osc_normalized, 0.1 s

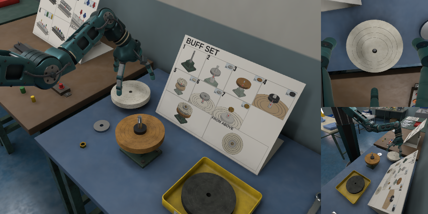R 574 337 107, 0 0 -100, -99 15 0, 148, tips 0 -86 152, 74 42 152, -74 43 152. Base. Camera 384 -525 726, 26 71 -65, 94 -33 2

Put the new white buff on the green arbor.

[0.000, -0.002, -0.030, -0.003, 0.004, 0.000, -1.00, 0.000, 0.000, 0.000, 0.000, 0.000, 0.000, 0.000, 0.000, 0.000, 0.000, 0.000, 0.000]
